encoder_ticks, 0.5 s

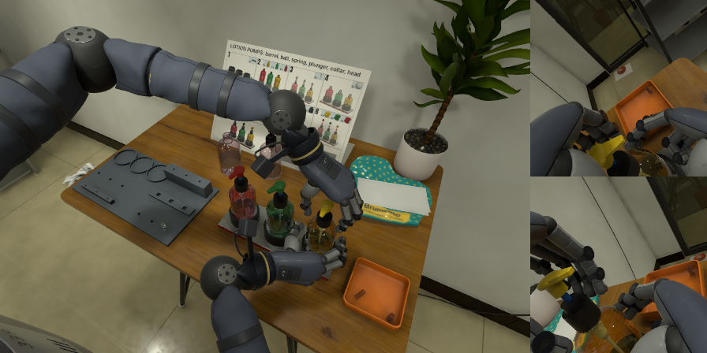R joints 10 3 -53 106 -65 -95 149, 505 -70 83, 94 7 -34, 8 -100 0, 72, tips 15 3 124, 24 90 125, 7 90 125, -10 41 66, -21 39 60. L joints 97 18 -106 88 114 -42 -27, 512 -69 140, -1 0 -100, -7 100 0, 52, tips 15 -13 124, 21 -80 125, 4 -80 125, -13 -81 121, -28 -83 109. Torso joints 623. Base. Camera 174 -165 604, 57 39 -72, 56 -83 -1
2162,2082,1445,3258,1311,963,3740,72,15,3,124,24,90,125,7,90,125,-10,41,66,-21,39,60,3149,2252,841,3046,3340,1571,1745,52,15,-13,124,21,-80,125,4,-80,125,-13,-81,121,-28,-83,109,623,0,0,2048

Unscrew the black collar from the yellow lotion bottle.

2163,2078,1446,3253,1308,960,3741,47,15,17,124,24,76,125,7,78,125,-10,41,65,-21,39,60,3147,2252,840,3047,3337,1573,1746,52,16,-13,124,21,-80,125,4,-81,126,-13,-81,121,-28,-83,109,623,0,0,2048
